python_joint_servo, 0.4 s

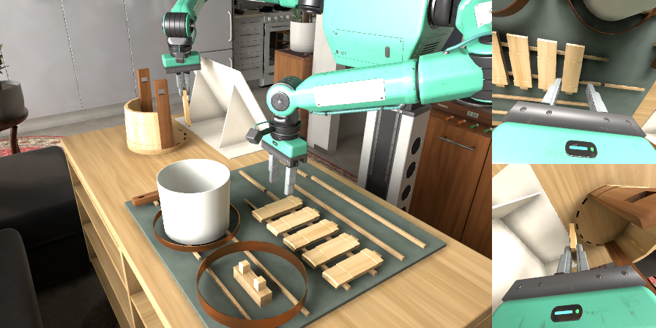R joints 103 68 -117 111 -92 82 -25, 499 -415 171, -9 -10 -99, 92 -40 -4, 10. L joints 80 30 -100 95 -100 75 -124, 583 107 86, 0 -2 -100, -18 -98 2, 51. Torso joints 773. Base. Camera 1166 650 541, -59 -67 -45, -75 66 0
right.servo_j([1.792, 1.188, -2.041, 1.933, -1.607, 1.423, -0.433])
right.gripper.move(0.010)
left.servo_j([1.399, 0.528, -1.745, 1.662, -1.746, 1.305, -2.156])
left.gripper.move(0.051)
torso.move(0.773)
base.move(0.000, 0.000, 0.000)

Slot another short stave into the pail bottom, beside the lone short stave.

right.servo_j([1.778, 1.175, -2.079, 1.916, -1.644, 1.381, -0.441])
right.gripper.move(0.000)
left.servo_j([1.374, 0.513, -1.762, 1.629, -1.768, 1.297, -2.137])
torso.move(0.774)
